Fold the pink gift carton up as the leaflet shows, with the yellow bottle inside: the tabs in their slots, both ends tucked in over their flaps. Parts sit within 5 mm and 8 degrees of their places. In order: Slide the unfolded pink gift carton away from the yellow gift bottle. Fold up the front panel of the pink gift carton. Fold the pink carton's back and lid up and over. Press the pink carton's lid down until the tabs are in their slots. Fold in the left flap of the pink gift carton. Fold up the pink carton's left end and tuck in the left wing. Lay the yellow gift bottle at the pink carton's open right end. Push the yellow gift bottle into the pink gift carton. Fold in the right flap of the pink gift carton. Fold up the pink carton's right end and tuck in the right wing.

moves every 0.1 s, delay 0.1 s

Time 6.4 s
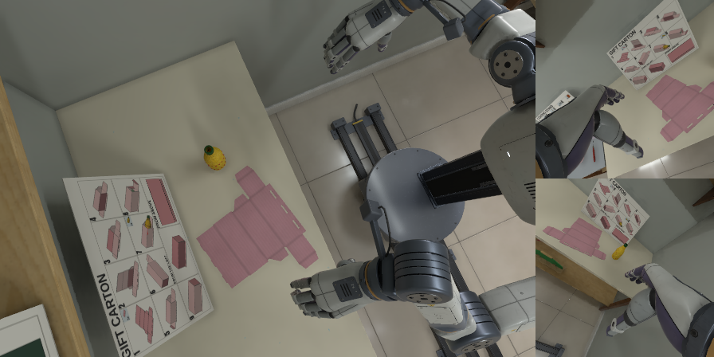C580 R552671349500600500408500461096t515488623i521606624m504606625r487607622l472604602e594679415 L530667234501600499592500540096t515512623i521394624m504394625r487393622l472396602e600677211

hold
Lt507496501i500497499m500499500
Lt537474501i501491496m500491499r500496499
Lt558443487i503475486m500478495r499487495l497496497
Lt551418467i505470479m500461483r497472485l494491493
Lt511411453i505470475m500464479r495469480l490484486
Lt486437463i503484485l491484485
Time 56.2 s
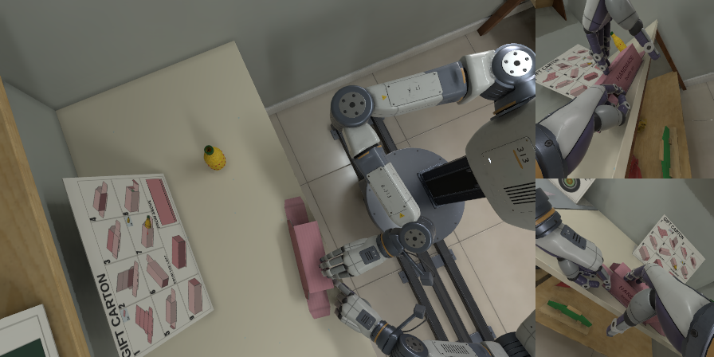C580 R554732234476596489414474457096t515488623i521598626m504606625r487607621l472604602e552691327 L555750212473594520574534442000t533422595i528390621m505460564r490463559l478463555e663731176

R496501499i500498500
R496501499 L499500500i500499500
R496501499i500498501 L498500499
L498500499
R498501500i500498500
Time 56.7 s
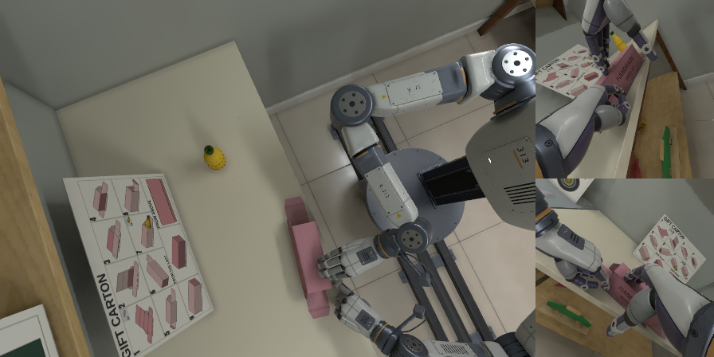C580 R552732234477597489413474457096t515488623i521597626m504606625r487607621l472604602e552691327 L554750212473594520574534442000t533422595i529390622m505460564r490463559l478463555e663731176

hold
R499501500i500499500
Ri500498501
Ri499497501
Ri499498500 Li500499499
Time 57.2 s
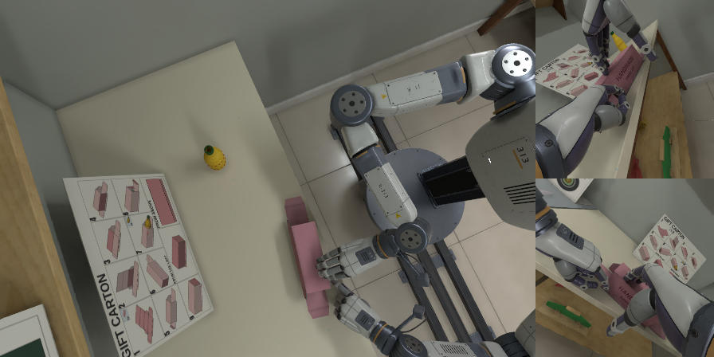C580 R552732234477597489413474457096t515488623i521598626m504606625r487607621l472604602e552691328 L554750212473594520574534442000t533422595i529390622m505460564r490463559l478463555e663731176

hold
R500500500i500499500
R500498500i500497501
R500497500i500498501 L500499500i499499500
R500497499i500497501 Li499500500
Ri500499500
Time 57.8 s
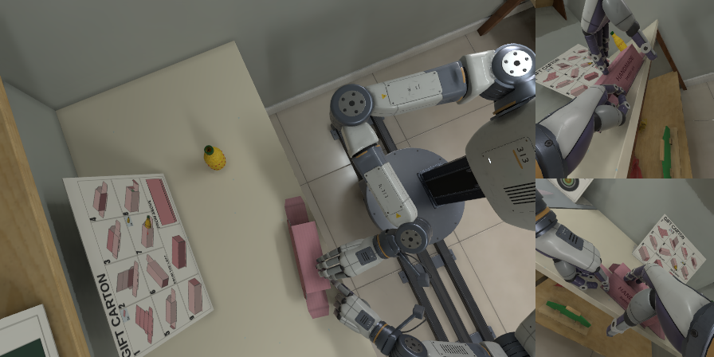C580 R552731234477597489413474457096t515488623i520596627m504606625r487607621l472604602e552690328 L554750212473594520574534442000t533422595i529390621m505460564r490463559l478463555e663731176

R500499500
Ri500501500
hold
hold
Ri501501500 Li501500500
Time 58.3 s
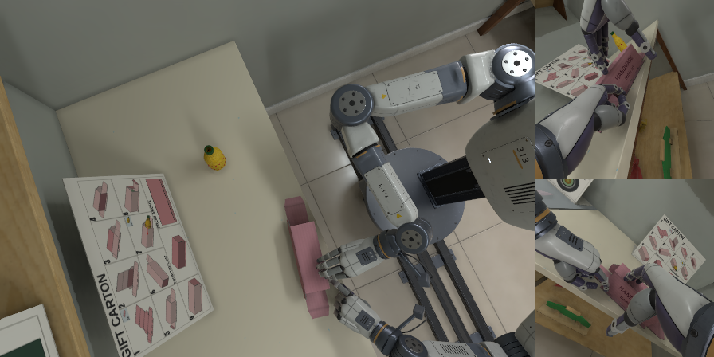C580 R552731234477597489413474457096t515488623i520597627m504606625r487607621l472604602e552690328 L554750212473594520574534442000t533422595i528390621m505460564r490463559l478463555e663731176

Ri501501499
R500500500i501502499 L500499500
R501499500i500502499
hold
Ri499500500
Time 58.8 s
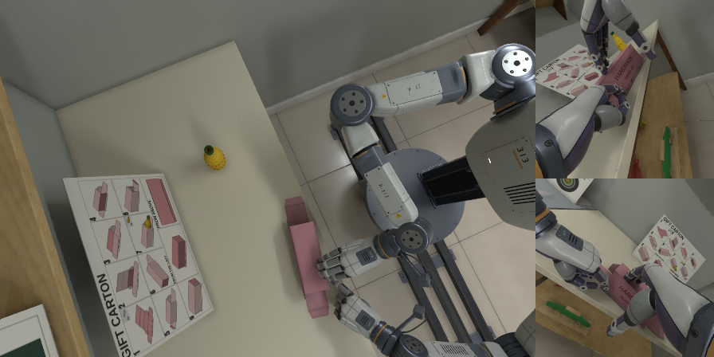C580 R552731234477597489413474457096t515488623i521599626m504606625r487607621l472604602e552690328 L554749212473594520574534442000t533422595i529390621m505460564r490463559l478463555e662731176

Ri500499500
Ri500498501
R500501500i500497501
R500502500 L499500500
R500503500
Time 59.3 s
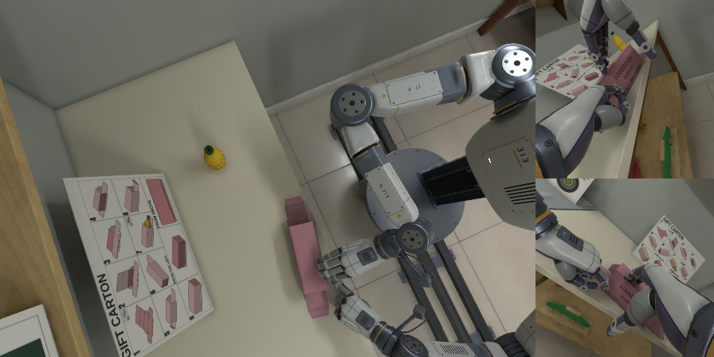C580 R552731234477597489413474457096t515488623i521598626m504606625r487607621l472604602e552690327 L554749212473594520574534442000t533422595i529390621m505460564r490463559l478463555e662731176

R500503500e500499500 L498501500
R501503500e500498499 L497501500
L497500500
R500501500 L498500500
Li499500500
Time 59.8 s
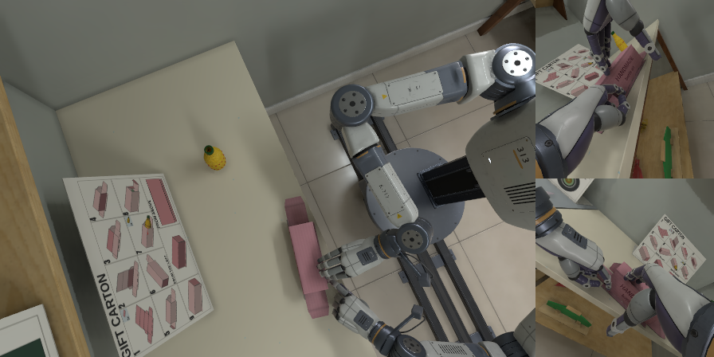C580 R553732234477597489413474457096t515488623i521598626m504606625r487607621l472604602e552690327 L553750212473594520574534442000t533422595i529390621m505460564r490463559l478463555e661731176

hold
hold
R501501500i501500500
R502501501 Li500500501
L499500499
R501501501
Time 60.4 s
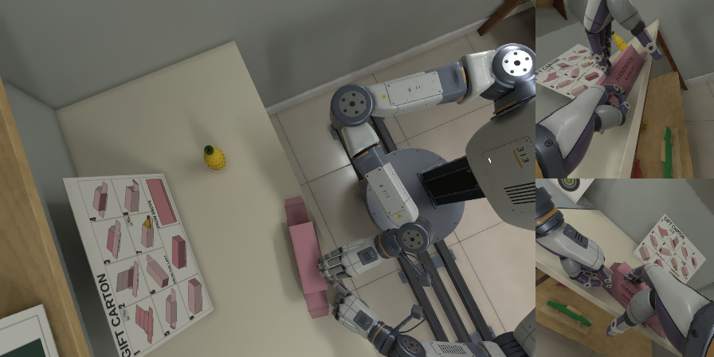C580 R553732234477597489413474457096t515488623i521598626m504606625r487607621l472604602e552690327 L553750212473594520574534442000t533422595i529390622m505460564r490463559l478463555e661731176

Ri499501500
Ri499506499 Li500500499
Ri500507498m499499500
Ri500507498
hold
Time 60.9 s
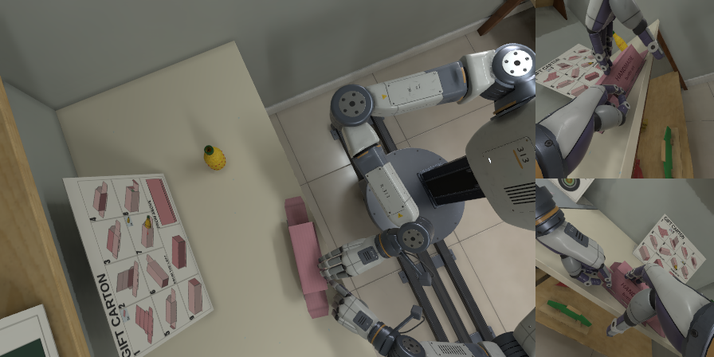C580 R553732234477597489413474457096t515488623i521604625m504607625r487607621l472604602e552690327 L553750211473594520574534442000t533422595i529390621m505460564r490463559l478463555e661731176

R500501500497500499500m500498501
R500501500493500498500
R500502501489500497500m500498501
R500502501487500497500
R501502501489500498500 L501500501
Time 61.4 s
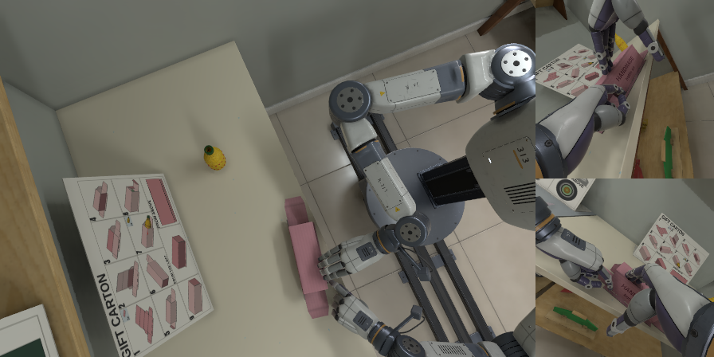C580 R553732234479595478413472460096t515488623i521606624m504606626r487607621l472604602e552693331 L553750211473594520574534442000t533422595i529390621m505460564r490463559l478463555e661731176

R502501501494500499500
Rm500499500
R502500500
hold
hold
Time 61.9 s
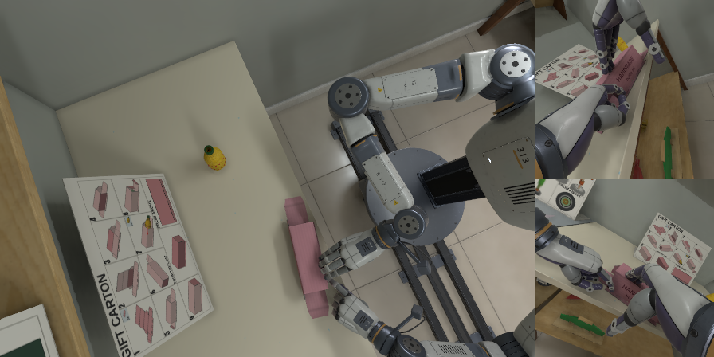C580 R554733234480594471412470463096t515488623i521606624m504606626r487607621l472604602e552696335 L553749212473594520574534442000t533422595i529390621m505460564r490463559l478463555e661731176

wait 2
R501500500
L499500499
R502500500
hold
Rm500500499 Li499500501
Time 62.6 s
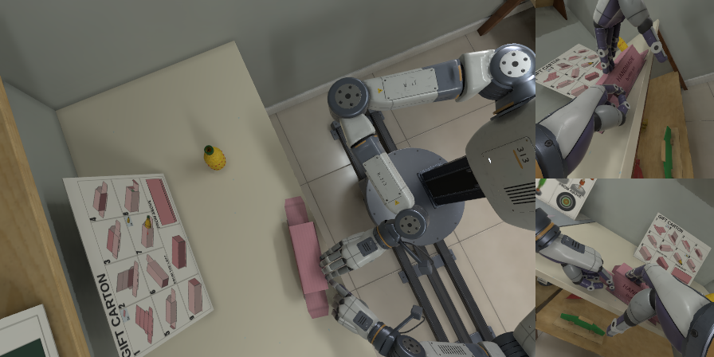C580 R555732234480594471412470463096t515488623i521606624m504606625r487607621l472604602e552696334 L553749211473594520574534442000t533422595i529390621m505460564r490463559l478463555e661731176

hold
hold
Li500499500
R500500500499500499500m500500501 Li500501500
R501501501497500499500
R502502501496500499500e500501505 Li500500499
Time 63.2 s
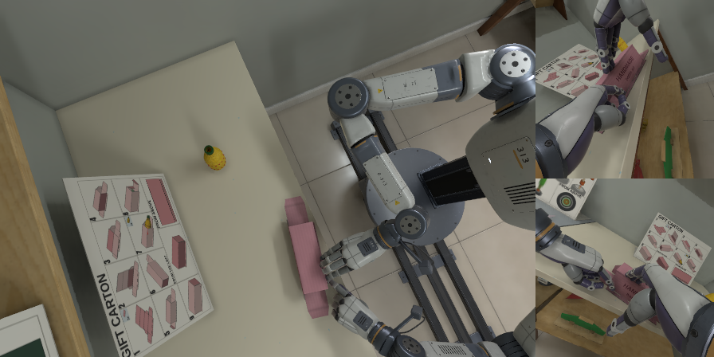C580 R555732234480594471412470463096t515488623i521606624m504607625r487607621l472604602e552696335 L553749211473594520574534442000t533422595i529390622m505460564r490463559l478463555e661731176

R501503501497500499500
R500503500498500500500m500498500
hold
R500504500
R500504500500500499500m500498501
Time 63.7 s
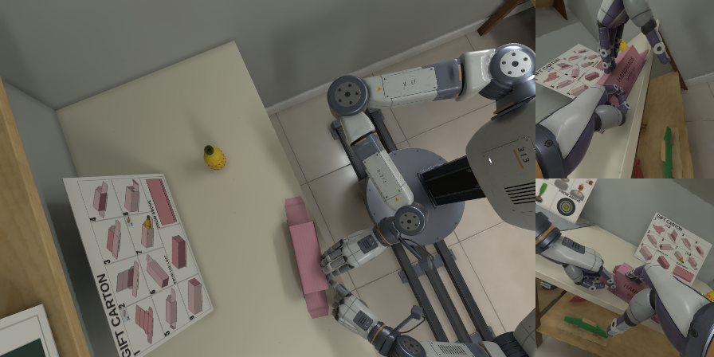C580 R556733234481592466412468464096t515488623i521606624m504608625r487607621l472604602e553697336 L553749211473594520574534442000t533422595i529390621m505460564r490463559l478463555e661730176

Rm500498501
Rm500498501
Rm500497501
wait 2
R499504499
R499505499m499497501
L502500500500504500500
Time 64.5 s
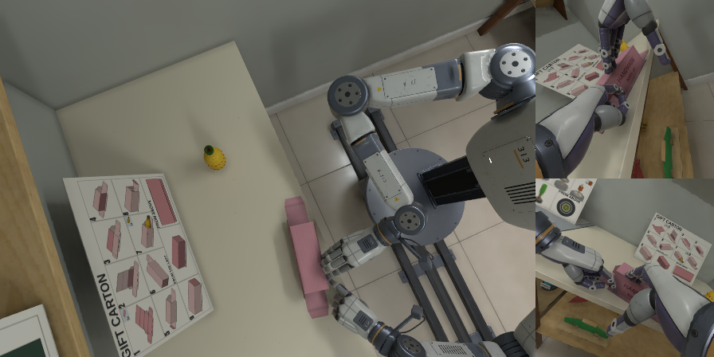C580 R556734234480592466412468464096t515488623i521606624m505607625r487607621l472604602e553697337 L553749212473594520574534442000t533422595i529390621m505460564r490463559l478463555e661730176

R499503500 L504500496501508500500
R499490500 L504498482502508501500
R496476499501500497500 L501496468502505502500
R484474496500502493500m500499500 L492495462502503503500
R470484495500504488500m500501499e497487504 L482497465503503503500
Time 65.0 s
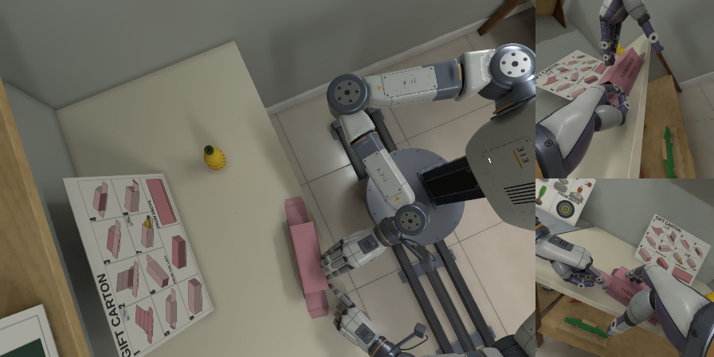C580 R555728234482592466411470464096t515488623i521606624m504604626r487607621l472604602e552696336 L554748203473593525567536436000t533422595i529390621m505460564r490463559l478463555e661729175

R460493494501505485500m500502499e497489505 L470500472503504502500
R458494494501505484500e498491502 L466501479503503502500
R460497493500505484500e499495499 L477500489
R465499494500504486500e500498495
R479500496500503491500e500499497
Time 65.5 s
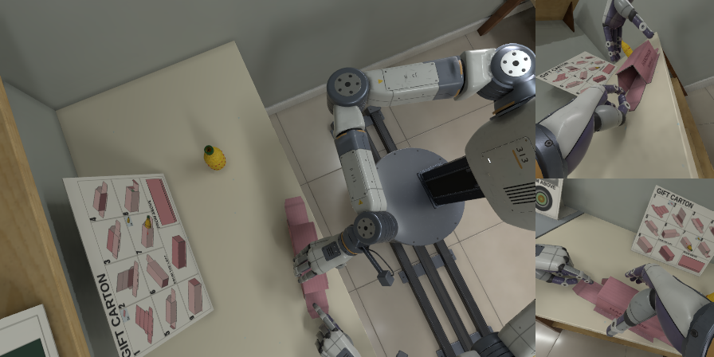C580 R536725231505594468404495472096t515488623i521606624m504606625r487607621l472604602e551691337 L542748193471591531563542435000t533422595i529390621m505460564r490463559l478463555e647725178

R492500499 L500500500
hold
hold
hold
R500509499t500504501i500497501m500498500r500495500l500497502
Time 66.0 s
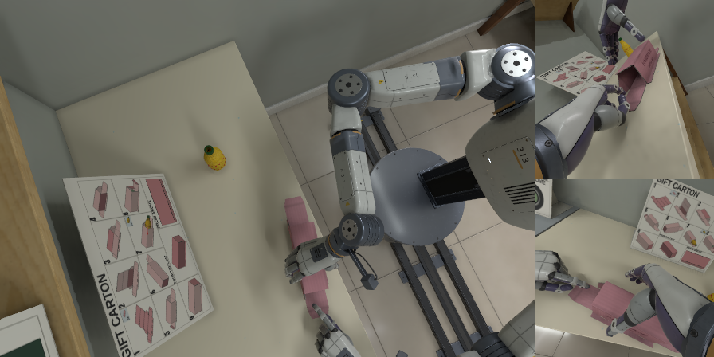C580 R533725230509594467403501474096t515488623i521606624m504606625r487607621l472604602e551690336 L542748193471591530563542435000t533422595i529390621m505460564r490463559l478463555e647725178

R500518499t501519504i500490503m500494501
R500522499t500506502i500495502m500496501
R500520500t500520503i500488503m500491501
R500512500500500501500t500493498i500502499m500499499
R501505500i500503499m500501499
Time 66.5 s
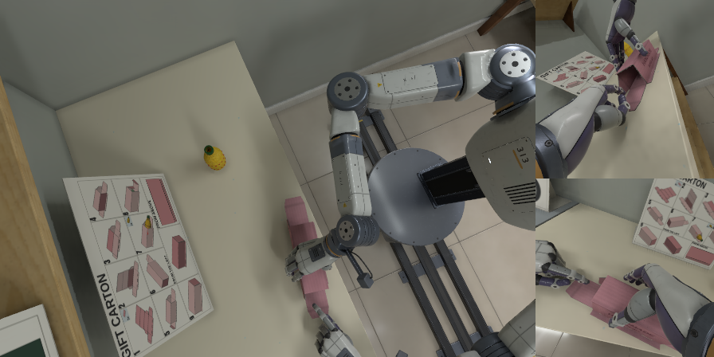C580 R532733230509594468403500474078t515504627i521595627m504599626r487602621l472601604e552694336 L542748193471591530563542435000t533422595i529390621m505460564r490463559l478463555e647725178

hold
hold
hold
Rt500506500i500501499m500494500r500494500l500496502
Ri500501499
Rt500506500i500502499r500494500
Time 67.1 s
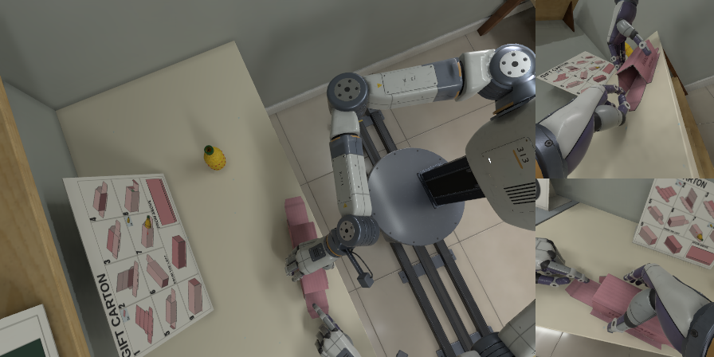C580 R533733230509594468403500474090t515494624i521597627m504600625r487601621l472601604e552695336 L542748193471591530563542435000t533422595i529390621m505460564r490463559l478463555e647725178

Rt500505500m500495500r500494500l500498501
Rt500506500m500495500r500494500l500498501
Rt500506500i500509498m500495500r500494500l500498501
Rt500505500m500495500r500494500l500496502
Rt500505500m500495500r500494500l500496502
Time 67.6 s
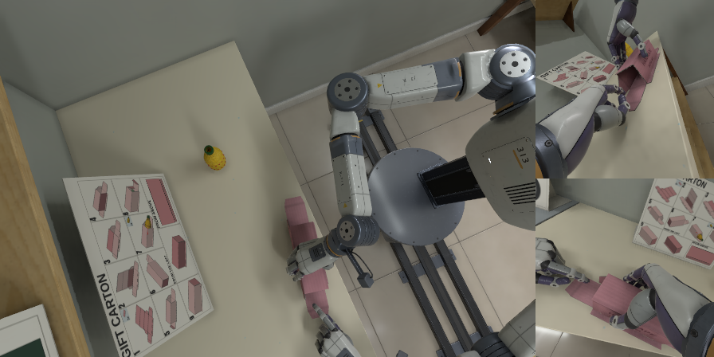C580 R533733230509594467403500474075t515504624i521596627m504591625r487591621l472596607e552695336 L542748193471591530563542435000t533422595i529390621m505460564r490463559l478463555e647725178

Rt500505500m500495500r500495500l500496502
Rt500505500m500495500r500495500l501496501
Rt500501500m500500501r500505500
Rt500507500i500498500m500499500l500501500
Rt500514499i500495501m500497499
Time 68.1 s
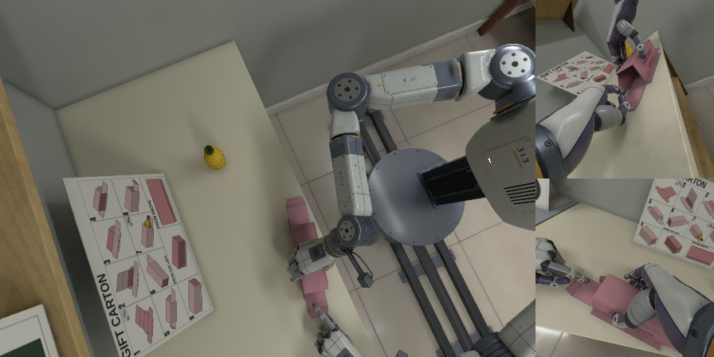C580 R533733230509594467403500474072t516508624i521602625m504586625r487585621l473589609e552695336 L542748193471591530563542435000t533422595i529390621m505460564r490463559l478463555e647725178

Rt500518499i500493502m500495499
Rt500514499m500493499r500499500
Rt499514499i500498500m501488499r500497500l500499500
Rt499512499
Rt499513499i500497501m501487499r500497500
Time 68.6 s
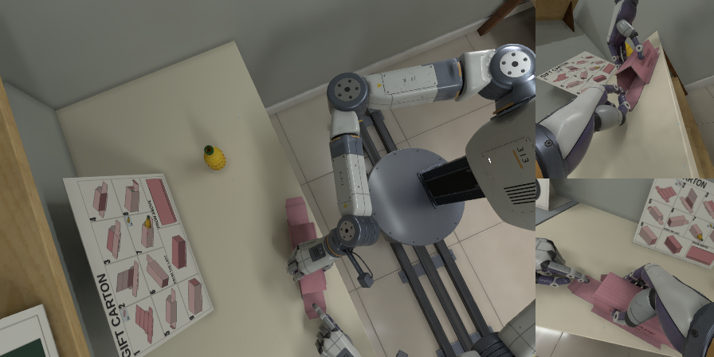C580 R533733230509594468403500474064t516513624i520594627m503590625r487590621l472591608e552695336 L542748193471591530563542435000t533422595i529390621m505460564r490463559l478463555e647725178

Rt499514498l500499500
R500500500500499500500 L501500501
R500500503500496500500 L502500503
R500500506500493500500 L504500505
R501500508500490500500 L505500507
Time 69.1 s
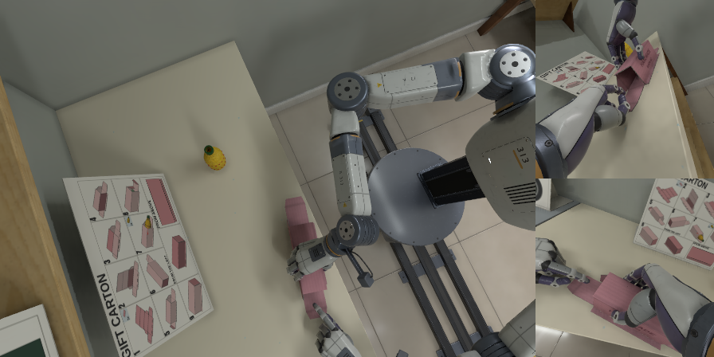C580 R533733230509594468404500472063t516513624i520593628m504589625r487588621l473589609e552695337 L542748193471591530563542435000t533422595i529390621m505460564r490463559l478463555e647726178

R501500509500488500500 L506500507
R502500508500488500500e499496515 L506500506
R501500507500490500500e499495513 L505501506500501500500
R501501504500494499500 L505500507
R500503502 L505501506
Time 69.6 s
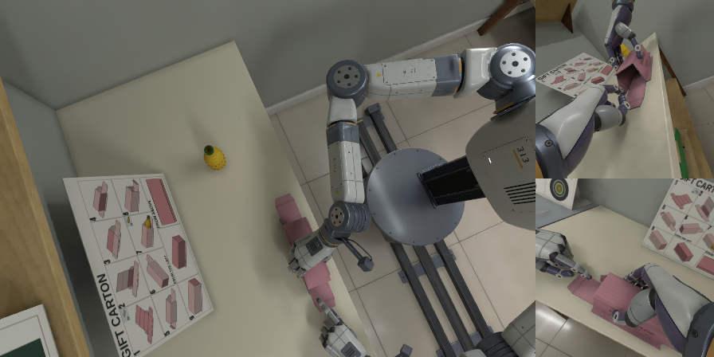C580 R534733234515594470411499454063t516513624i520593628m504589625r487588621l472589609e552694344 L545748196471591530563542434000t533422595i529390621m505460564r490463559l478463555e650727177

L504500504
hold
hold
Rt497515498r500498500
hold
R500503500 L490501497
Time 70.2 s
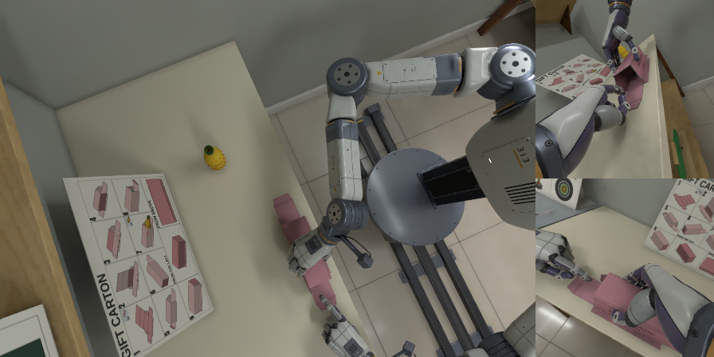C580 R534733235516594470412500453063t516513624i521593628m504589625r487588621l472589609e552694345 L546748198471591530562542434000t533422595i529390621m505460564r490463559l478463555e652728177

L473503492
L468504497
L478504511
L496503519500500501500
R500503500 L511502517
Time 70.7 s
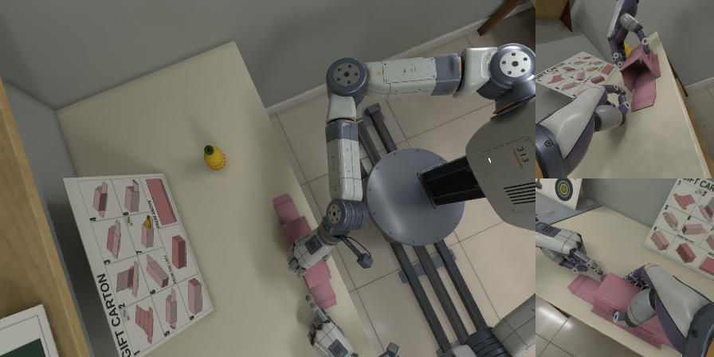C580 R534734235516594470412500453063t516512624i521593628m504588625r487588621l472589609e552694345 L536749198472591531562542434000t533422595i529390621m505460564r490463559l478463555e642726181

L516503513502499503500
L513505513504500504500i501500500
L507505511504500504500
hold
Rt501516498
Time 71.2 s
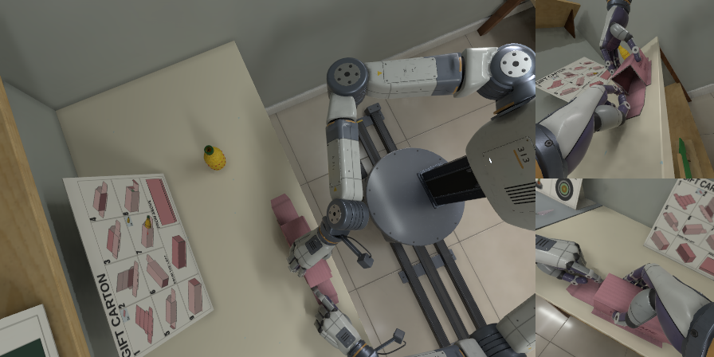C580 R534734235516594470412500452063t514512624i520592628m504588625r487588621l472589609e552694345 L541750205466588534561548437000t533422595i525390621m505460564r490463559l478463555e649732182

L500501502i504500501
Li505500501
Li505500500
Li505499499
Li504499499
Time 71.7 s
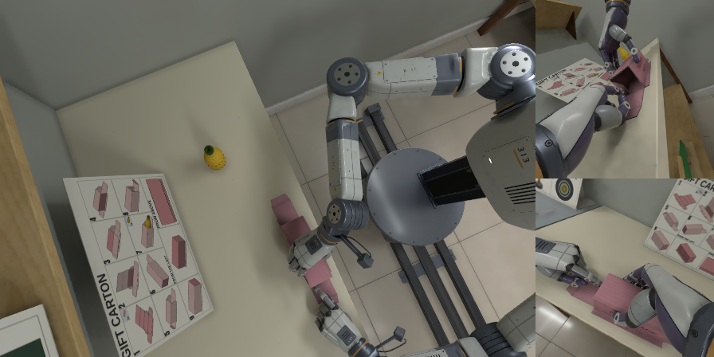C580 R534734235516594470412500452063t514512624i520592628m504588625r487588621l472589609e552694345 L542751206466588534561548437000t533422595i528391622m505460564r490463559l478463555e650732182

Rt502516499m500489499
Li502498499
hold
Li501497499
L500501502501500501500i500497499
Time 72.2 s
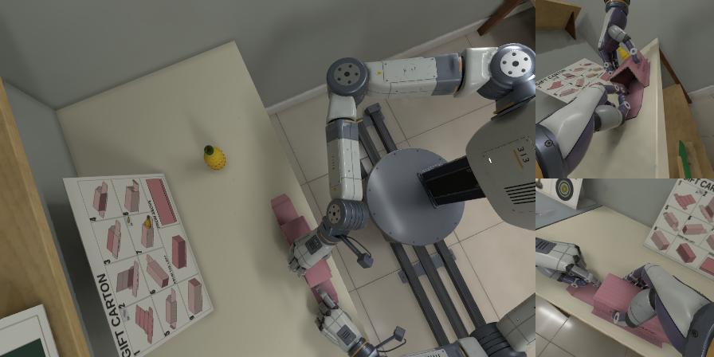C580 R534734235516594470412500452063t514512624i521592628m504588625r487588621l472589609e552694345 L542751206466588534560548437000t533422595i531392622m505460564r490463559l478463555e650732182

L501502508503498503500
L501504513505496505500
Rt503517498 L498505514506497506500i500496498
L493505511505498505500
L490504508504500504500
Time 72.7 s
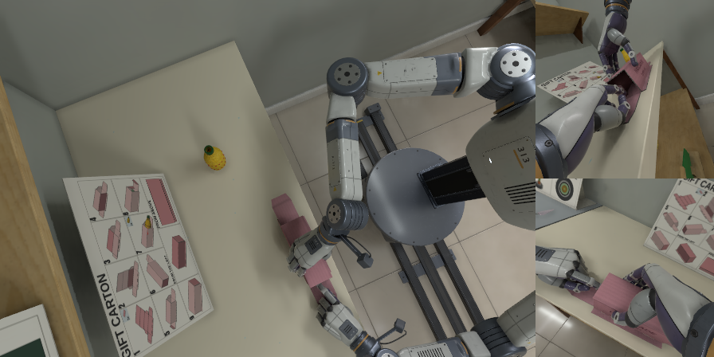C580 R534734235516594470412500452063t515512624i520592628m504588625r487588621l472589609e552694345 L542752210460583538560555442000t533422595i529391622m505460564r490463559l478463555e653736185

L491503506i501496498
L494502503501500501500
Li500497499
hold
Rt500516498 L499502499i499498500
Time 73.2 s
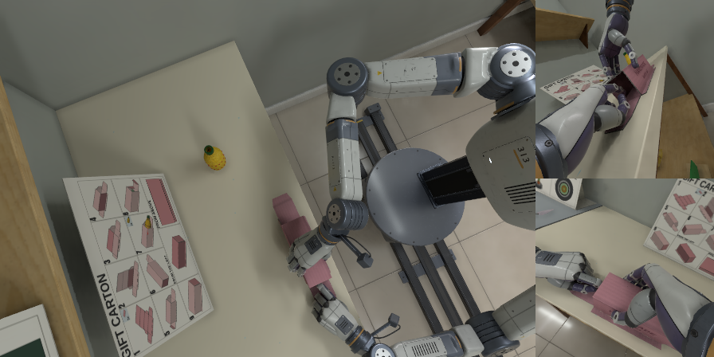C580 R534734235516594470412500452063t516512624i521592628m504588625r487588621l472589609e552694345 L539752213457580542557560444000t533421594i530389620m505460564r490463559l478463555e651738188

hold
Li498499500
Lt500502502
hold
L497502499500501500500t500502503
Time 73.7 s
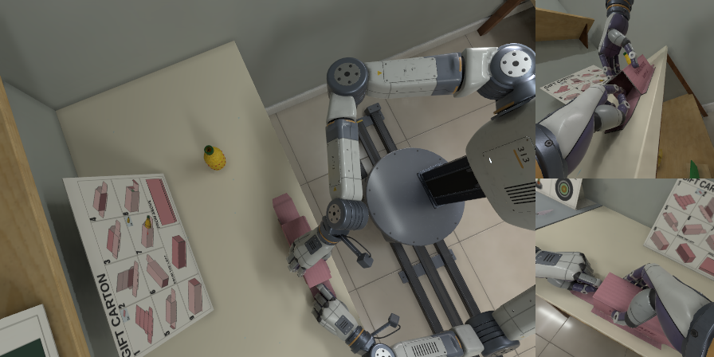C580 R534734235516594470412500453063t516512624i521592628m504588625r487588621l472589609e552694345 L539752213457580541557560444000t533421593i530388621m505460564r490463559l478463555e651738188

L495502498500503500500
L495502498i498500500
Lt499503503
hold
Li499500500
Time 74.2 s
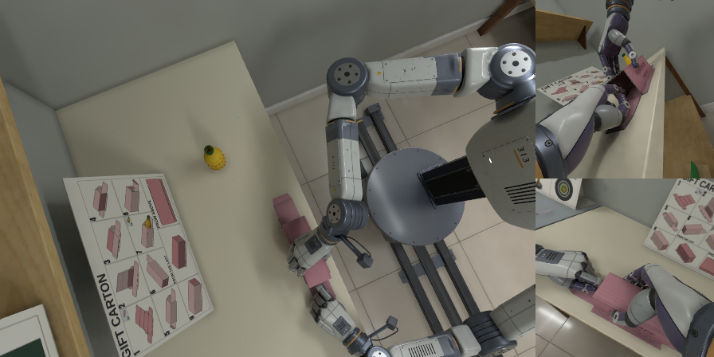C580 R534734235516594470412500453063t516512624i521592628m504588625r487588621l472589609e552694345 L538752213458580543556560443000t533421594i529389621m505460564r490463559l478463555e649737189

Li499501500
hold
Li499501500
L502501497i499501500
L517496490501499501500
Rt499515498 L531490482503497503500e535504487
L529479475504496504500t500501500e533500485
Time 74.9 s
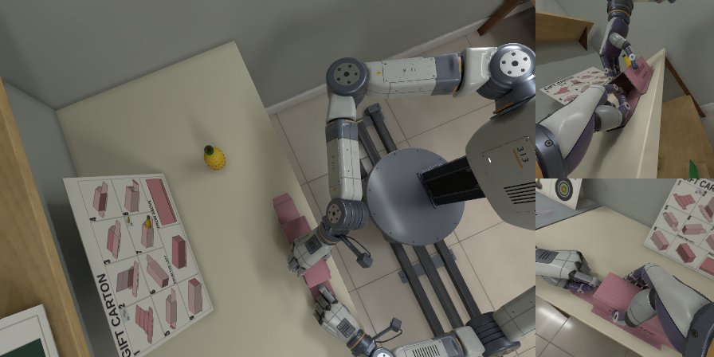C580 R534734235516594470412500453063t516512624i521592628m504588625r487588621l472589609e552694345 L542751211456579543556561444000t532423596i528390621m505460564r490463559l478463555e651738188

L516469473504496504500t500499498i501500500e518494487
L504461476505497504500t501498498e506491489
L499461484504497504500
L499474492
hold
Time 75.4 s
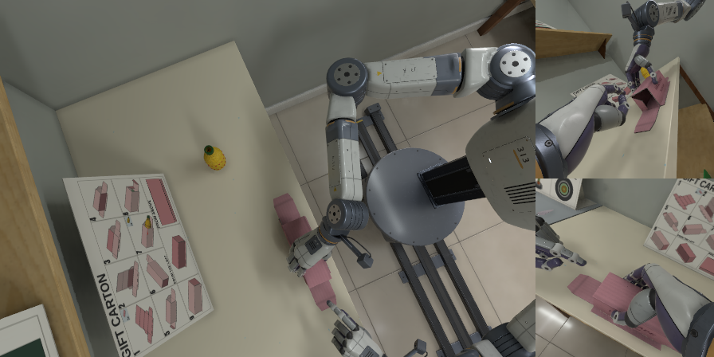C580 R534734235516594470412500453063t516512624i520592628m504588625r487588621l472589609e552694345 L547734200448572545554569452000t533422595i529390621m505460564r490463559l478463555e660735181

Rt498515498
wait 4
Lt499508510i497500501m500500501
Lt496533527i493501502m501499504r500499501
Lt490561531i491503502m501498507r500500502l500500501
Rt497515498 Lt485576519i492504502m501499506r500499505l501499503
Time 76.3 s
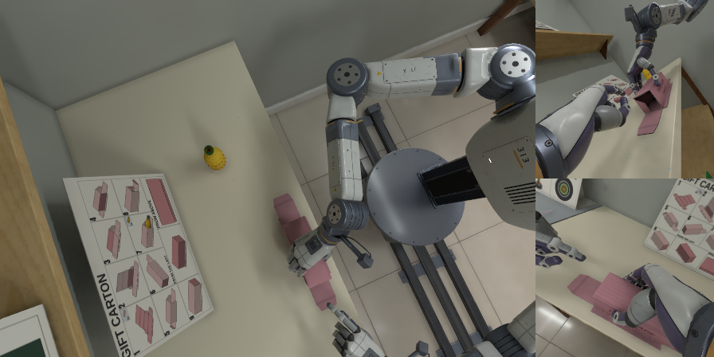C580 R534734235516594470412500453063t516512624i520592628m504588625r487588621l472589609e552694345 L547733200448572545554569452000t532431605i526390622m505459565r490462559l478463555e660735181

Lt487556506i493503501m500499506r500499504
Lt491535497m500498504l501500502
Lt495515496m500498503r500499501l500500501
Lt498508498i499501500r500499501l500500501
L499501499t499493500i499507502r500499503l500499502
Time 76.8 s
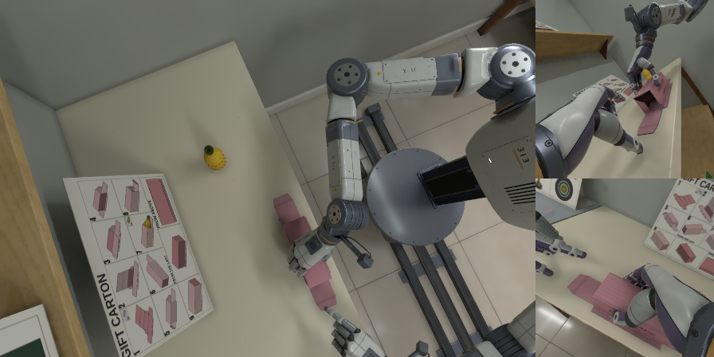C580 R534734235516594470412500453063t516512624i520592628m504588625r487588621l472589609e552694345 L547733200448572545554569452068t516509624i516394624m506457574r491461563l479462558e660735181

R499500501499500499500 L499505499501500501500t500484501i500511502
R499497502498500499500 L499509500502500502500i500516501
R498494503497500498500 L500511501502500502500t500487500i500513500
R499492503496500498500 L500510500502500502500t500487500i500510500
R499492503496500498500 L500510499t500486500i500512500
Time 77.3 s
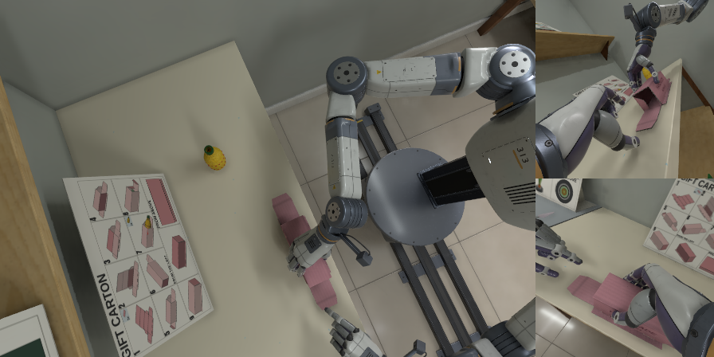C580 R533733235517593468412500453063t515512624i520592628m504588625r487588621l472589609e552694347 L547736200447570547553571453046t515495624i515411625m506456574r491460566l479461560e661737182

R499493502497500499500 L500509500501500502500t500487500i500512500
R499496501498500499500 L500506500501500501500t500490500i500511500
Lt500492500i500511500
Lt500497499i500507499r500500499l500500499
Lt502481495i503522494m500500497r500500497l500499498
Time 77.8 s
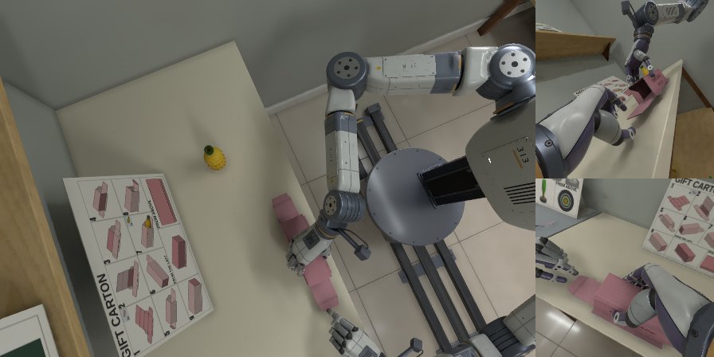C580 R533730236519591463412499453063t515512624i520592628m504588625r487588621l472589609e552695349 L547739199445568548551573455020t515477624i515427626m506456574r491460566l479461560e661739185

Lt500496499i500507499m500500499r499500500l501500500
Lt501483495i502517495m500500498r499499498l500500499
Lt499505502i498494502m500500502r500500501l500500501
L498501504t499508502i498491502r500500501
L497503510i498487504
